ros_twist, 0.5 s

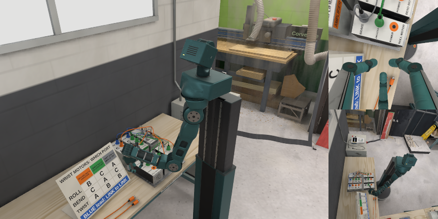R 247 -328 168, -31 -1 -95, 9 99 -4, 32, tips 0 -24 152, 20 12 152, -21 12 153. Base. Camera 852 757 1252, -54 -69 -48, -78 62 -2

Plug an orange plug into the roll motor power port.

twist: {linear: {x: 0.070, y: 0.070, z: -0.041}, angular: {x: 0.22, y: 0.38, z: 0.39}}
gripper: {position: 0.032}
thumb: {thumb_x: 0.000, thumb_y: 0.000, thumb_z: 0.000}
index: {index_x: 0.000, index_y: 0.000, index_z: 0.000}
middle: {middle_x: 0.000, middle_y: 0.000, middle_z: 0.000}
cmd_vel: {linear: {x: 0.000, y: 0.000}, angular: {z: 0.000}}
